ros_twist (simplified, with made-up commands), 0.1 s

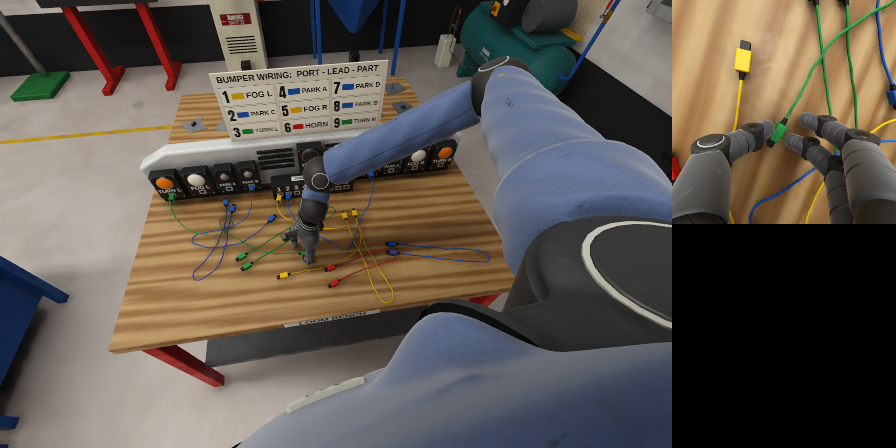R 643 -218 891, 18 14 -97, 98 -12 17, 22, tips 0 -24 176, 15 29 178, -15 12 175. Base. Head -30 53. Camera 121 -46 1752, 52 -30 -80, -51 -86 0

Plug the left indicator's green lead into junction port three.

twist: {linear: {x: 0.000, y: 0.000, z: 0.000}, angular: {x: 0.00, y: 0.00, z: 0.00}}
gripper: {position: 0.022}
thumb: {thumb_x: 0.000, thumb_y: 0.000, thumb_z: 0.000}
index: {index_x: 0.000, index_y: 0.000, index_z: 0.000}
middle: {middle_x: 0.000, middle_y: 0.000, middle_z: 0.000}
cmd_vel: {linear: {x: 0.000, y: 0.000}, angular: {z: 0.00}}
head: {pan: 0.00, tilt: 0.00}
